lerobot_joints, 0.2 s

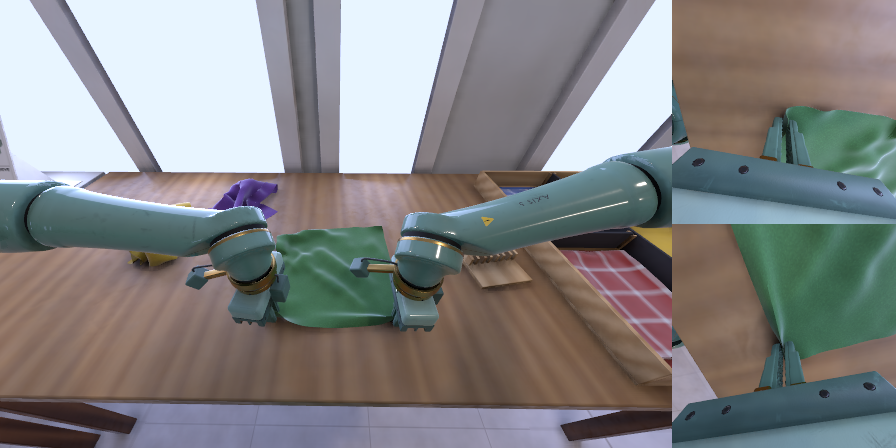R joints 123 31 -118 125 -113 78 -21, 429 -119 13, 3 0 -100, 100 0 3, 6. L joints 113 36 -107 124 -121 91 -36, 438 124 14, 3 0 -100, 99 -13 3, 8. Torso joints 175. Base. Head 0 42. Camera 226 0 433, 74 0 -67, 0 -100 0
{"right_j1.pos": 123.3, "right_j2.pos": 31.5, "right_j3.pos": -118.4, "right_j4.pos": 125.1, "right_j5.pos": -112.8, "right_j6.pos": 77.9, "right_j7.pos": -21.4, "right_grip.pos": 5, "left_j1.pos": 112.9, "left_j2.pos": 36.0, "left_j3.pos": -106.8, "left_j4.pos": 123.7, "left_j5.pos": -121.4, "left_j6.pos": 90.6, "left_j7.pos": -36.5, "left_grip.pos": 7, "t1.pos": 174.6, "forward.pos": 0.0, "left.pos": 0.0, "turn_left.pos": 0.0, "pan.pos": 0.0, "tilt.pos": 42.0}

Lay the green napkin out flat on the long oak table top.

{"right_j1.pos": 122.9, "right_j2.pos": 31.5, "right_j3.pos": -118.7, "right_j4.pos": 124.7, "right_j5.pos": -112.6, "right_j6.pos": 77.6, "right_j7.pos": -22.0, "right_grip.pos": 0, "left_j1.pos": 112.5, "left_j2.pos": 36.1, "left_j3.pos": -107.0, "left_j4.pos": 123.3, "left_j5.pos": -121.5, "left_j6.pos": 90.4, "left_j7.pos": -36.7, "left_grip.pos": 7, "t1.pos": 174.0, "forward.pos": 0.0, "left.pos": -0.2, "turn_left.pos": 0.0, "pan.pos": 0.1, "tilt.pos": 42.0}
